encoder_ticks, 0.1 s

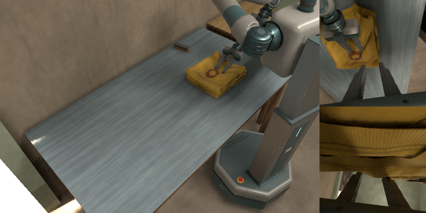R joints 41 30 -78 102 -76 40 -67, 411 100 76, -25 88 -41, -96 -27 0, 49. L joints 101 -5 -99 121 111 -98 48, 325 -4 286, -3 46 -89, -97 -23 -9, 32. Torso joints 804. Base. Camera -603 1087 1185, 61 -32 -73, -49 -87 -3
2520,2394,1163,3213,1186,2501,1281,49,3201,1987,921,3419,3315,938,2594,32,804,0,0,2048

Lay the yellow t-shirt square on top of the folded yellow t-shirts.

2555,2403,1160,3243,1174,2508,1338,45,3201,1986,921,3419,3315,938,2594,32,804,0,0,2048
